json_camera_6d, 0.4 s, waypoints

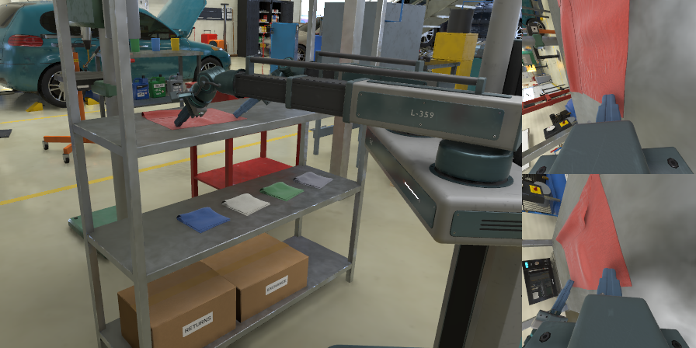R -84 -212 1481, -77 63 10, 62 70 36, 0. L -262 -164 1337, -54 40 74, 42 89 -18, 0. Camera 1280, 3 -94 -34
{"right": {"position": [-0.084, -0.212, 1.481], "rotation": [-0.150, -0.338, 0.929, 0.619, 0.701, 0.355], "gripper": 0.000}, "left": {"position": [-0.262, -0.164, 1.337], "rotation": [0.728, -0.212, 0.652, 0.419, 0.890, -0.179], "gripper": 0.000}}

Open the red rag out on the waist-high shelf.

{"right": {"position": [-0.161, -0.241, 1.560], "rotation": [-0.150, -0.339, 0.929, 0.620, 0.700, 0.355], "gripper": 0.000}, "left": {"position": [-0.333, -0.191, 1.409], "rotation": [0.728, -0.213, 0.651, 0.422, 0.888, -0.181], "gripper": 0.000}}
